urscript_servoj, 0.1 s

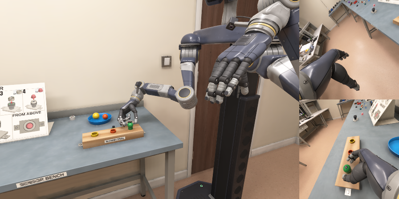R joints -46 49 102 103 5 -95 -28, 485 -168 72, 8 73 -68, 97 -22 -13, 47, tips 15 16 125, 24 78 126, 6 78 126, -10 40 66, -22 40 59. L joints 69 72 -34 116 71 -115 24, 395 337 333, 0 0 -100, -100 0 0, 96, tips 15 12 123, 21 -106 124, 4 -106 125, -13 -107 122, -28 -104 102. Torso joints 629. Base. Camera 737 610 439, -41 -86 -29, -90 43 -2
servoj([-0.7956, 0.8531, 1.7860, 1.7971, 0.0786, -1.6646, -0.4841]) # right
rq_move(130) # right
set_thumb([0.015, 0.016, 0.125]) # right
set_index([0.024, 0.078, 0.126]) # right
set_middle([0.006, 0.078, 0.126]) # right
set_ring([-0.010, 0.040, 0.066]) # right
set_little([-0.022, 0.040, 0.059]) # right
servoj([1.2029, 1.2552, -0.5993, 2.0295, 1.2403, -2.0142, 0.4114]) # left
rq_move(0) # left
set_thumb([0.015, 0.012, 0.123]) # left
set_index([0.021, -0.106, 0.124]) # left
set_middle([0.004, -0.106, 0.125]) # left
set_ring([-0.013, -0.107, 0.122]) # left
set_little([-0.028, -0.104, 0.102]) # left
set_torso([0.629])
set_base([0.000, 0.000, 0.0000])

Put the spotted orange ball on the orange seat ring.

servoj([-0.7598, 0.8593, 1.7460, 1.8223, 0.0671, -1.7148, -0.4724]) # right
set_little([-0.021, 0.040, 0.059]) # right
set_base([0.000, 0.000, -0.0002])
